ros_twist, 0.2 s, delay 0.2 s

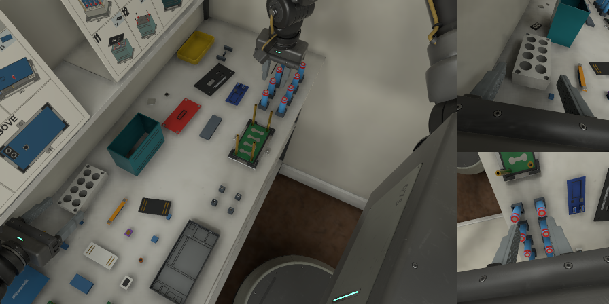R 453 -351 983, 1 -1 -100, 99 13 1, 40. L 683 195 886, 18 -91 -37, -98 -20 0, 77. Base. Camera 239 205 1585, 27 -43 -86, -83 -56 2

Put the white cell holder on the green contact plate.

right_twist: {linear: {x: 0.000, y: 0.000, z: 0.000}, angular: {x: 0.00, y: 0.00, z: 0.00}}
right_gripper: {position: 0.040}
left_twist: {linear: {x: 0.016, y: -0.086, z: -0.032}, angular: {x: 0.00, y: 0.00, z: 0.00}}
left_gripper: {position: 0.071}
cmd_vel: {linear: {x: 0.000, y: 0.000}, angular: {z: 0.00}}
